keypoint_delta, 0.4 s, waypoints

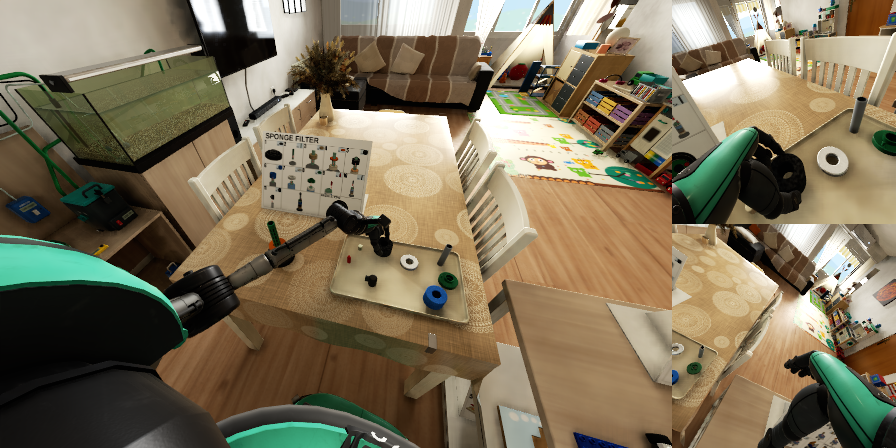R 487 138 165, 0 100 0, 39 0 92, 96, tips 15 -12 123, 21 106 124, 4 106 125, -13 107 122, -28 104 102. L 138 551 455, 37 91 -17, -48 3 -88, 32, tips 15 -15 124, 15 -79 125, 6 -44 64, -10 -41 57, -21 -41 52. Base. Head 23 42. Camera 613, -2 71 71, 100 2 0

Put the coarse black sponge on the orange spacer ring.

R500500500 L435439497513498518494500494t500486498i501513498m500499499r499499499l500499499 E500500
